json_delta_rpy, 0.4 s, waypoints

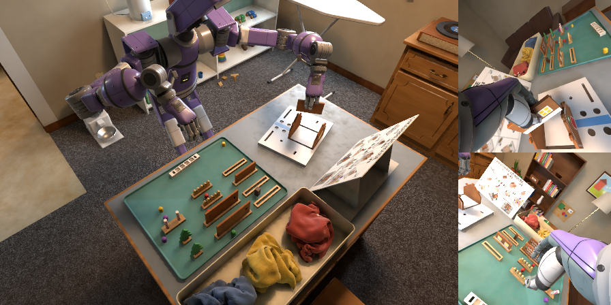R 465 -236 1092, 0 0 -100, 97 26 0, 41, tips 15 19 124, 21 75 126, 4 75 126, -13 75 122. L 575 293 1016, 4 9 -100, -61 79 4, 3, tips 15 -38 125, 24 -56 126, 7 -56 125, -10 -42 56. Base. Camera 1129 -558 1816, -52 39 -76, 61 79 -1

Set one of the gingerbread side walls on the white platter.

{"right": {"thumb": {"thumb_x": 0.1, "thumb_y": -0.2, "thumb_z": 0.0}, "index": {"index_x": 0.0, "index_y": 0.1, "index_z": 0.0}, "middle": {"middle_x": 0.1, "middle_y": -0.4, "middle_z": -0.1}, "ring": {"ring_x": 0.0, "ring_y": 0.1, "ring_z": 0.0}}, "left": {"position": {"x": -3.2, "y": 59.9, "z": -9.8}, "rotation": {"roll": 3.0, "pitch": 2.5, "yaw": -13.8}, "grip": 0.00, "thumb": {"thumb_x": 2.0, "thumb_y": -18.3, "thumb_z": -6.7}, "index": {"index_x": -1.5, "index_y": 7.8, "index_z": -3.1}, "middle": {"middle_x": -1.5, "middle_y": 8.8, "middle_z": -3.6}, "ring": {"ring_x": 0.0, "ring_y": 0.0, "ring_z": -0.1}}, "base": {"forward": -0.1, "left": -0.2, "turn_left": 0.0}}
